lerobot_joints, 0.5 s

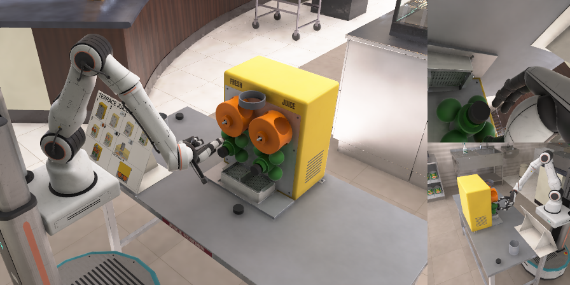R joints 57 20 131 61 76 61, 530 -260 196, 100 -2 0, 1 68 -73, 56, tips 21 27 176, 34 106 178, 9 105 177, -14 57 94, -31 55 85. Torso joints 505. Base. Camera -469 -1208 1135, 60 57 -56, 69 -73 -1
{"j1.pos": 57.3, "j2.pos": 20.3, "j3.pos": 130.5, "j4.pos": 60.5, "j5.pos": 75.6, "j6.pos": 60.7, "grip.pos": 41, "thumb_x.pos": 21.0, "thumb_y.pos": 27.5, "thumb_z.pos": 176.4, "index_x.pos": 33.8, "index_y.pos": 105.6, "index_z.pos": 178.3, "middle_x.pos": 8.9, "middle_y.pos": 104.8, "middle_z.pos": 177.5, "ring_x.pos": -14.0, "ring_y.pos": 57.3, "ring_z.pos": 94.0, "little_x.pos": -30.6, "little_y.pos": 55.5, "little_z.pos": 84.6, "t1.pos": 505.1, "forward.pos": 0.0, "left.pos": 0.0, "turn_left.pos": 0.0}

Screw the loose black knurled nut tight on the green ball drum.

{"j1.pos": 57.8, "j2.pos": 24.4, "j3.pos": 128.9, "j4.pos": 65.8, "j5.pos": 67.3, "j6.pos": 50.4, "grip.pos": 42, "thumb_x.pos": 21.0, "thumb_y.pos": 27.6, "thumb_z.pos": 176.4, "index_x.pos": 33.6, "index_y.pos": 105.9, "index_z.pos": 177.9, "middle_x.pos": 8.8, "middle_y.pos": 105.9, "middle_z.pos": 177.6, "ring_x.pos": -14.0, "ring_y.pos": 57.2, "ring_z.pos": 93.7, "little_x.pos": -30.4, "little_y.pos": 55.5, "little_z.pos": 84.7, "t1.pos": 505.1, "forward.pos": 0.0, "left.pos": 0.1, "turn_left.pos": 0.0}
